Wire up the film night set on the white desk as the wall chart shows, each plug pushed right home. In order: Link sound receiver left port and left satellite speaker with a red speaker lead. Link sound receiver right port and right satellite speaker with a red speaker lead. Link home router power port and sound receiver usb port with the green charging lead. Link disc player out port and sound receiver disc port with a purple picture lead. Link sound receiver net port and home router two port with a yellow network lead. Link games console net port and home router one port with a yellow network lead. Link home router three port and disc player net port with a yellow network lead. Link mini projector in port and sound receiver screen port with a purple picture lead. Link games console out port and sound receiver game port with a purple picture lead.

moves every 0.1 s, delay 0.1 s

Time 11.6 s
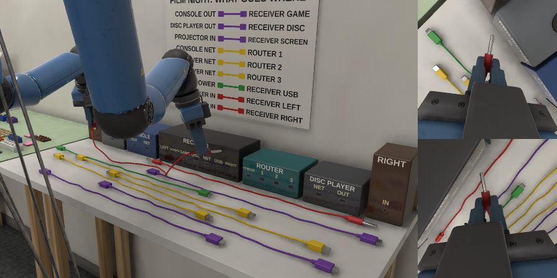C517 R494588501525597506522500403013e464542420 L408587567500594534600499501013e379545474

R454503531501480501500 L480504514501521500500
R455504530500480501500 L479507514501520501500
R456506529500480500500 L479511514500520501500
R457511529500480500500 L481517513500520500500
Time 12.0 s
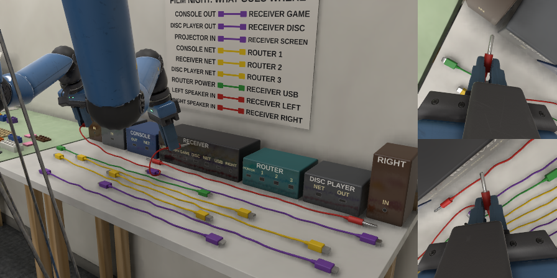C517 R474589515522597513551500414013e460540427 L399589574511594533595500470013e377545476

R460517528500480501500 L482523512500519500500
R470523522501483501500 L487523511500516500500
R481527516501486501500 L494521509500512500500
R494525513501489501500 L501517509501509501500
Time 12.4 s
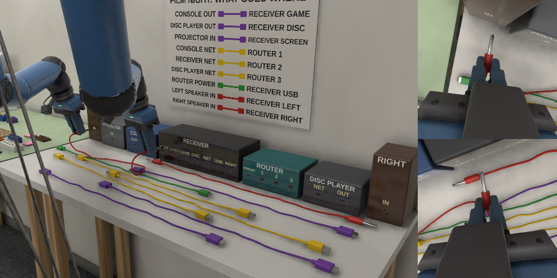C517 R459597526518597519573500431013e455536435 L392598579519594528584499446013e375543482

R504519511501492500500 L505514508501507501500
R505511506500496500500 L504508505
R502505501
hold
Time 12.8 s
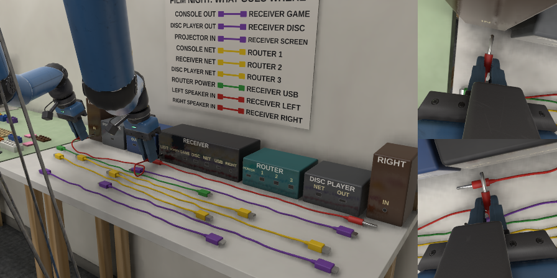C517 R459603530515597520579500439013e455534439 L394602582521594528579500439013e375542486

hold
hold
hold
L500502501
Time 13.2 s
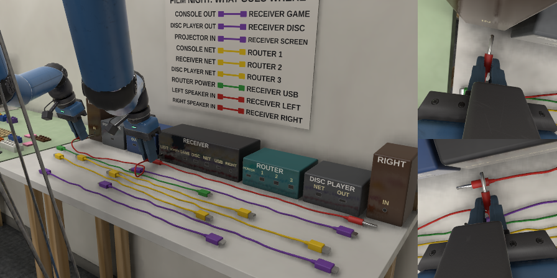C517 R459603530516597521579500439013e455534439 L394602582521594528580500439013e375542486

L499502503
L498502504499500500500
L498502504
R501501501 L498502504
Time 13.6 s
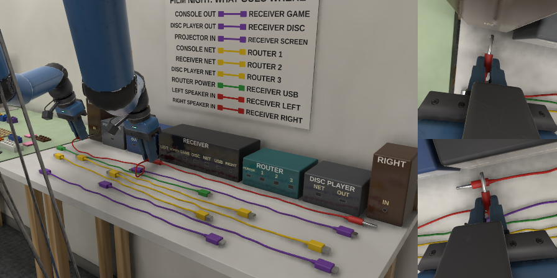C517 R459603530516597520579500439013e455534439 L393602583521594527580500439013e375542487

R501500502500499501500 L498502504
R502499503 L498502504
R503500503 L498502504
R503501504 L499502504
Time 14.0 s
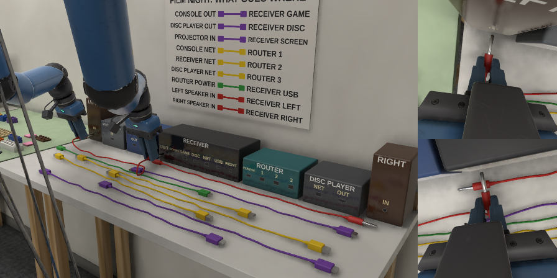C517 R460602531514597521580501440013e455534440 L392602585521594527579500439013e375541489

R503502504 L501502504500501500500
R503502504 L503502503
R503502504 L504502503
R503502504 L503501504
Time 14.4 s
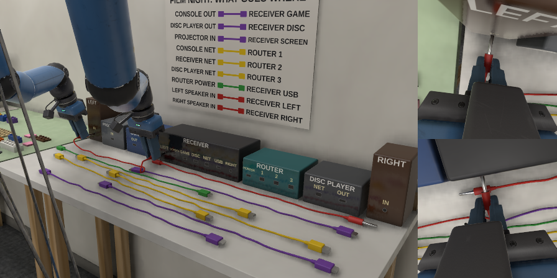C517 R461602533514597520580501440013e456533441 L393603587521594526579499439013e375540491

R503502504 L504501505
R503501505 L505501507
R504501506 L506502508
R504501507 L506504508
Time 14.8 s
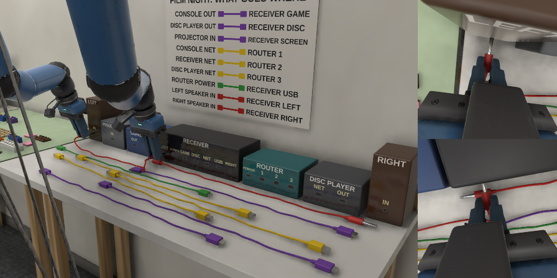C517 R462602534514597520580501440013e456531444 L394602588521594526579500439013e376540493

R504501506 L504503505
R504501505 L503503504
R505501506 L503503505
R505502507 L504503506
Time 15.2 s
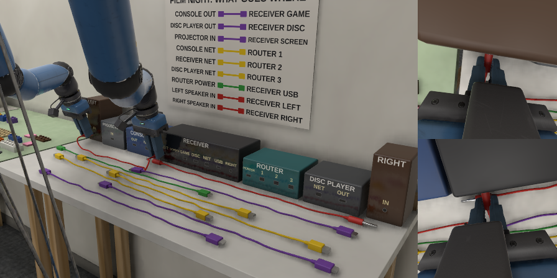C517 R463602535514597520580501440013e457530445 L396602590521594527579499439013e376539495

R506502509 L505504507
R507502510 L506504508
R507502510 L506504509
R506502509 L506504509
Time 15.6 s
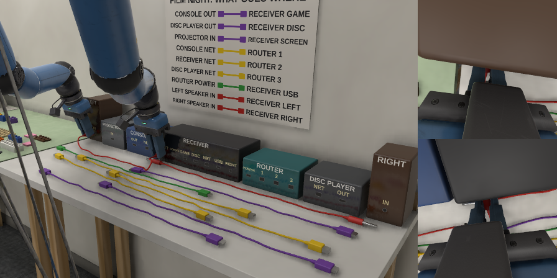C517 R464602537514597520580501440013e457528448 L397602591521594526579499439013e377538497

R506502509 L506504508
R507502509 L506504508
R508501511 L506504508
R508501511 L506503508
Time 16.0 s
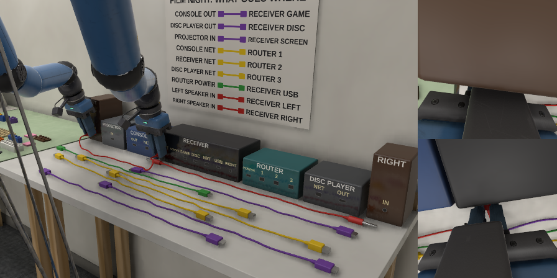C517 R465602538514597519580501440013e458527450 L398602593521594526579499439013e377537499

L506503508
hold
hold
R502504503500500500500 L502504503500500500500
hold
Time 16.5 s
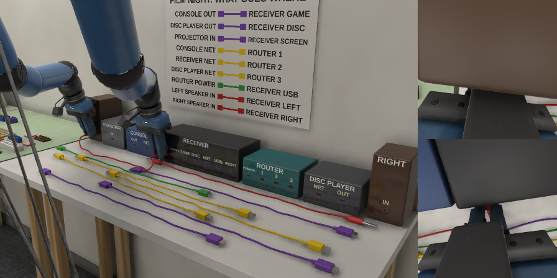C517 R465602538513597518580501440013e458526450 L398602593521594526579499439013e378537500

hold
hold
L504504504
hold
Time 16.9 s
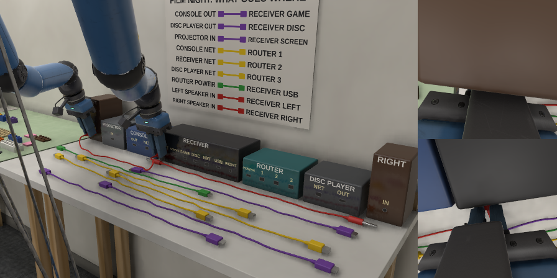C517 R465602538513597518580500440013e458527450 L398602593521595525579499439013e378537499

L504504503501500499500
hold
R503504503500500500514 L504503503501500499515
R503504503500500500510 L504503503501500499510
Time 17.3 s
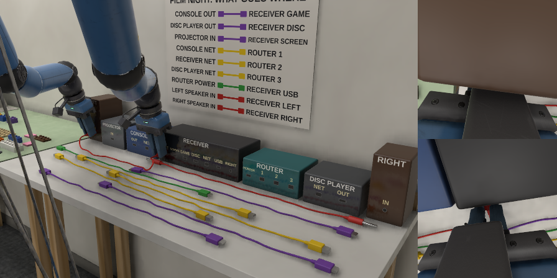C517 R465602538513597518580500440013e458527450 L398602593521594526579499439013e377537499

hold
hold
hold
hold
